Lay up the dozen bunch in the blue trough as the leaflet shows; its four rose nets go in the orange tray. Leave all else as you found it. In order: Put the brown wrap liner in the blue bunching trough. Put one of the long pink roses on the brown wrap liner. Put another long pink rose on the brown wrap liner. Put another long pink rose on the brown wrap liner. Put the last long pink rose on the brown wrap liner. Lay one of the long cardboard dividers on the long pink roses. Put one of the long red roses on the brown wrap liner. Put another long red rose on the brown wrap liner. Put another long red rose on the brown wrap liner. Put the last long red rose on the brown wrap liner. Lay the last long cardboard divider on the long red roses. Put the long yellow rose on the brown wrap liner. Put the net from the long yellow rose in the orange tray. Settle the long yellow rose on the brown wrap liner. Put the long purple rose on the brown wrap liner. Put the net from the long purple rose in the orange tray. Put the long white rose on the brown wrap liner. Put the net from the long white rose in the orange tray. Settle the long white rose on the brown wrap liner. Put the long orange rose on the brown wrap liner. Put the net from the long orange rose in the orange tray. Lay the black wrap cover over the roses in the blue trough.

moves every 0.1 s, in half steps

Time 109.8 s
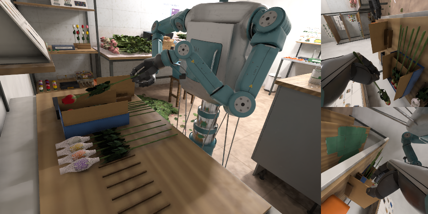C526 R474583496419525447556507417027t515526624i521568626m504568626e497512587 L478554421431556454555499416000t514454623i521446625m504448624e574562396

L448498586t502492497i499507497m500503499e427472515
L455500580t502490496i499508497
L463500570t502488495i499510496m500504498
L473500553t503486494i499511496m501504498
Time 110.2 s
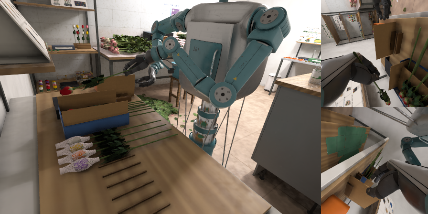C526 R474583496419525447556507417027t515526624i521568626m504568626e497512587 L466554440431556454555499416000t514454623i521446625m504449625e561558403

L482500534501502502500t503485493i499512495m501505497e479490514
L492502517t503488495i499510496m500504498e487492497
L497500505t502494498i500506498m500502499
Lt502496499i500505498m500501500
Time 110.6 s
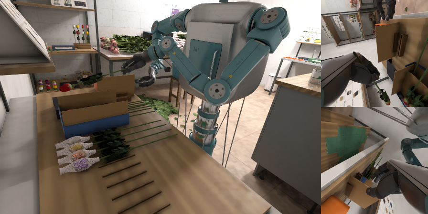C526 R474583496419525447556507417027t515526624i521568626m504568626e496512587 L464554445431556454555499416000t514453623i521446625m504449624e557557405

hold
L502504499
L505522497501506498500
L506544492503510497500m500502499
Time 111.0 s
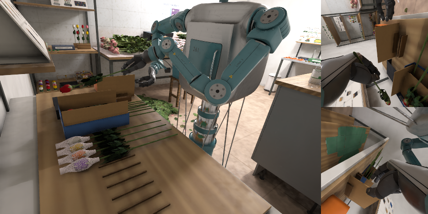C526 R474583496419525447556506418027t515526624i521568626m504568626e496512587 L464555445430557456553500415000t515454623i522446625m504448625e558557404

L504566491
L500578494
L499574496501500498500
L498562499504500493500
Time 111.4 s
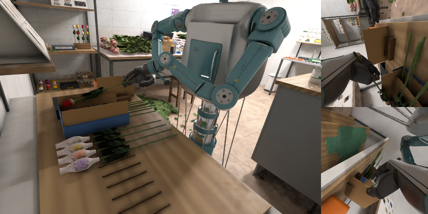C526 R474583496419525447556507417027t515526624i521568626m504568626e496512587 L464570443430558459551500414000t515454623i522446625m504448625e565561402

L499550498510500483500
L503542497516498473500
L505538497519498468500t501493498i499506498
L504538499518498466500t501494498i499505498
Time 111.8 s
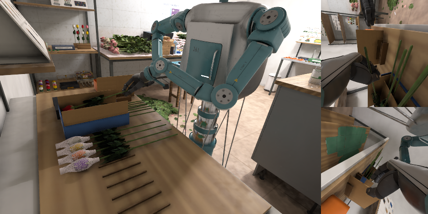C526 R474583496419525447556507417027t515526624i521568626m504568626e496512587 L465581443441573465552500414000t514454623i522446625m504449625e563560402

L501534498517498469500
L501528498516498475500
L499522498512498482500
L500516500507498488500
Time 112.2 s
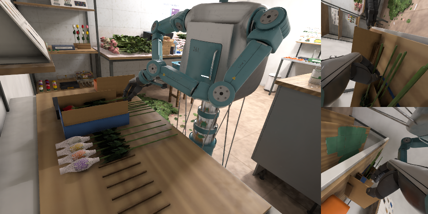C526 R474583496419525447556507417027t515526624i521568626m504568626e496512587 L466587443456585473553500415000t514454623i521446625m504449625e560558402

L498508501t501499499i500503499m500499500
L498502501t501508501i500496500m500493500
Lt501514501i500492500m500490500
Lt501514501i500492500m500491500
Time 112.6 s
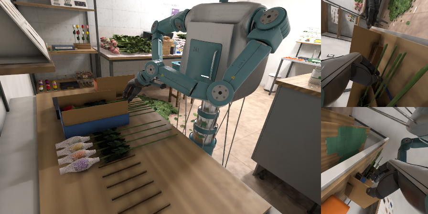C526 R474583496419525447556507417027t515526624i521568626m504568626e496512587 L466589443459588474553500415003t515460624i521443625m504443625e559557402

hold
Lt500504500
R498500499 L501498502
R487504491 L501482502
